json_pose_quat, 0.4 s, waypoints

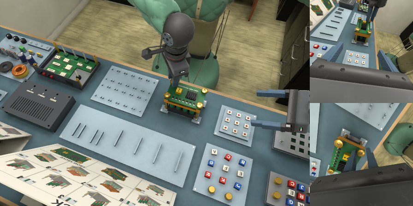R 692 100 96, 0 0 -100, -77 -64 0, 27. L 728 373 137, 0 -91 -41, -100 0 0, 96. Base. Camera 1134 222 698, -47 -21 -86, -38 93 -1
{"right": {"position": [0.692, 0.100, 0.096], "rotation": [0.000, -0.907, 0.422, 0.002], "gripper": 0.027}, "left": {"position": [0.728, 0.373, 0.137], "rotation": [0.384, 0.593, -0.593, 0.387], "gripper": 0.096}, "base": [0.000, 0.000, 0.000]}

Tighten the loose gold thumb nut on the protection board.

{"right": {"position": [0.693, 0.101, 0.096], "rotation": [0.000, -1.000, -0.001, 0.000]}, "left": {"position": [0.727, 0.373, 0.137], "rotation": [0.382, 0.595, -0.594, 0.383]}, "base": [0.000, 0.000, 0.001]}
